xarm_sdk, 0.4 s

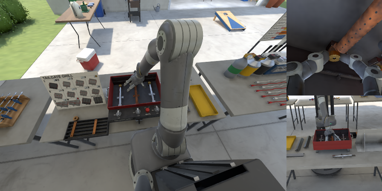R 621 53 92, 39 17 -91, -32 95 5, 17, tips 0 -21 175, 30 94 176, 0 19 177, -30 94 176. Base. Head -15 55. Camera 10 138 774, 55 -15 -82, -26 -97 0
arm.set_servo_cartesian([621.0, 52.9, 91.5, 177.2, 24.9, -162.6])
arm.set_gripper_position(93)
arm.move_thumb(0.0, -21.0, 174.6)
arm.move_index(30.3, 94.0, 176.0)
arm.move_middle(0.0, 19.0, 177.2)
arm.move_ring(-30.3, 94.0, 175.9)
base.move(0.0, 0.0, 0.0)
head.move(-15.0, 55.0)

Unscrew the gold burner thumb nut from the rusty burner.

arm.set_servo_cartesian([620.7, 52.0, 91.8, 177.1, 24.9, -157.4])
arm.set_gripper_position(10)
arm.move_thumb(0.0, 10.9, 158.6)
arm.move_index(30.3, 94.0, 175.9)
arm.move_middle(0.0, -28.4, 147.4)
head.move(-15.2, 55.0)
